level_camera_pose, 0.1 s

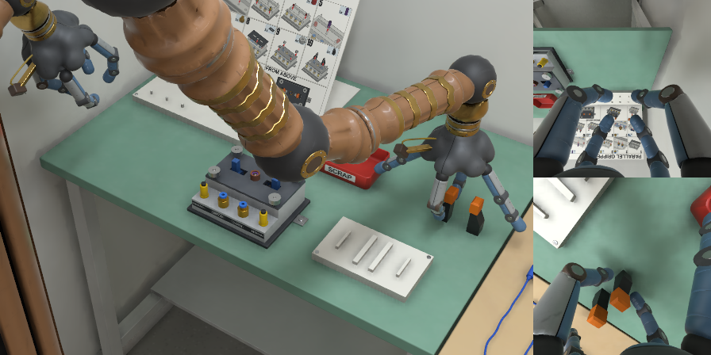R 349 1060 1140, 0 100 0, 55 0 83, 47, tips 0 -33 179, 146 0 158, 0 33 179, -142 0 161. L -333 881 1279, 26 88 39, -94 33 -12, 50, tips 0 35 179, 35 0 179, 0 -35 179, -34 0 179. Base. Camera 1102, 0 66 75, 100 0 0
R587765535500600500555500583047t500500500i500500500m500500500r500500500 L417720570526588539406533488050t500500500i500500500m500500500r500500500 B500500500

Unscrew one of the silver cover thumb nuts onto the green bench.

R587763535500600500555500583047r495500496 L417720570526588539406533488049t500500499
